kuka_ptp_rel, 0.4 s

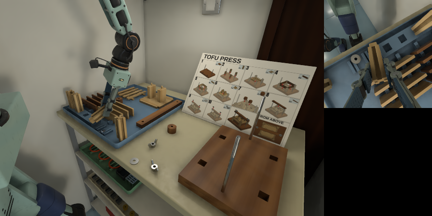R joints -21 36 5 116 19 45 4, 321 223 77, -36 14 -92, -7 98 17, 27. Torso joints 405. Base. Camera 232 -384 382, 45 77 -46, 87 -49 2

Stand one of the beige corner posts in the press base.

PTP_REL {A1 -0.12, A2 -3.30, A3 -0.13, A4 0.16, A5 -0.47, A6 3.02, A7 1.12}
GRIP(13.9)
